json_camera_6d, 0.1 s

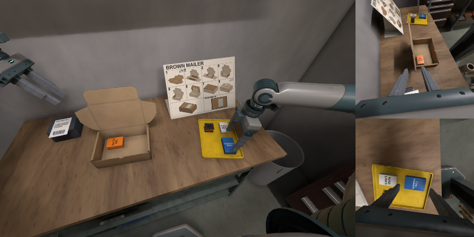R 250 91 649, -14 69 71, -2 72 -69, 101. L -456 -80 542, 55 56 62, 19 65 -74, 44. Base. Head -14 46. Camera 1466, 0 -69 -72
{"right": {"position": [0.250, 0.091, 0.649], "rotation": [0.990, 0.108, 0.086, -0.018, 0.720, -0.694], "gripper": 0.101}, "left": {"position": [-0.456, -0.080, 0.542], "rotation": [0.816, -0.522, -0.248, 0.188, 0.646, -0.740], "gripper": 0.044}, "base": [0.000, 0.000, 0.000], "head": [-0.243, 0.803]}

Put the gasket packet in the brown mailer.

{"right": {"position": [0.251, 0.106, 0.665], "rotation": [0.990, 0.108, 0.085, -0.019, 0.720, -0.694], "gripper": 0.101}, "left": {"position": [-0.456, -0.080, 0.542], "rotation": [0.816, -0.522, -0.248, 0.188, 0.645, -0.740], "gripper": 0.044}, "base": [0.000, 0.000, 0.000], "head": [-0.244, 0.801]}
